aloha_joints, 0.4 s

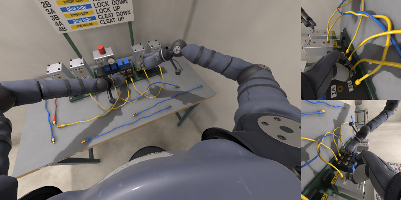R joints 64 54 -67 102 94 -41 -82, 594 -146 188, 69 16 -71, -23 97 -1, 13, tips 15 27 124, 15 66 125, 6 44 74, -10 40 66, -21 39 59. L joints 88 24 -123 87 13 -22 35, 646 40 55, 66 12 -74, -18 98 0, 0, tips 17 -36 124, 16 -57 124, 7 -45 63, -10 -43 56, -22 -42 51. Torso joints 755. Base. Camera 117 -21 601, 50 -16 -85, -30 -95 0
[1.532, 0.420, -2.145, 1.526, 0.225, -0.379, 0.614, 0.00, 0.017, -0.036, 0.124, 0.016, -0.057, 0.124, 0.007, -0.045, 0.063, -0.010, -0.043, 0.056, -0.022, -0.042, 0.051, 1.117, 0.941, -1.177, 1.788, 1.647, -0.723, -1.435, 0.13, 0.015, 0.027, 0.124, 0.015, 0.066, 0.125, 0.006, 0.044, 0.074, -0.010, 0.040, 0.066, -0.021, 0.039, 0.059, 0.755, 0.000, 0.000, 0.000]

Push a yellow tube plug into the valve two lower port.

[1.533, 0.425, -2.143, 1.545, 0.223, -0.392, 0.616, 0.00, 0.021, -0.065, 0.110, 0.021, -0.031, 0.110, 0.006, -0.045, 0.063, -0.011, -0.042, 0.056, -0.021, -0.041, 0.051, 1.117, 0.943, -1.177, 1.793, 1.645, -0.722, -1.432, 0.13, 0.015, 0.027, 0.124, 0.015, 0.066, 0.125, 0.006, 0.044, 0.075, -0.010, 0.040, 0.066, -0.021, 0.039, 0.059, 0.755, 0.000, 0.000, 0.000]
